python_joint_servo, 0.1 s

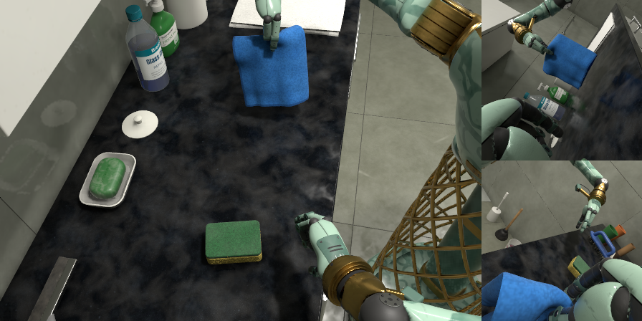R joints 129 98 87 84 -62 -110 -59, 268 -402 178, 0 0 -100, 49 87 0, 0, tips 12 43 104, 13 59 105, 5 39 53. L joints 80 19 100 66 -47 -57 -81, 440 -57 97, 11 -45 -89, 28 87 -41, 43, tips 13 -2 104, 13 -77 105, 6 -37 62. Torso joints 708. Camera 641 166 724, -26 -53 -81, -85 53 -7
right.servo_j([2.251, 1.702, 1.520, 1.458, -1.075, -1.927, -1.038])
right.gripper.move(0.000)
right.move_thumb(0.012, 0.043, 0.104)
right.move_index(0.013, 0.059, 0.105)
right.move_middle(0.005, 0.039, 0.053)
left.servo_j([1.401, 0.339, 1.754, 1.144, -0.815, -0.992, -1.416])
left.gripper.move(0.043)
left.move_thumb(0.013, -0.002, 0.104)
left.move_index(0.013, -0.077, 0.105)
left.move_middle(0.006, -0.037, 0.062)
torso.move(0.708)

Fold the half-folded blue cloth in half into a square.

right.servo_j([2.138, 1.737, 1.548, 1.565, -1.061, -1.800, -0.982])
right.move_thumb(0.013, 0.050, 0.101)
right.move_index(0.014, 0.050, 0.103)
right.move_middle(0.005, 0.038, 0.053)
left.servo_j([1.407, 0.339, 1.755, 1.142, -0.813, -0.997, -1.411])
left.move_index(0.013, -0.078, 0.105)
torso.move(0.705)
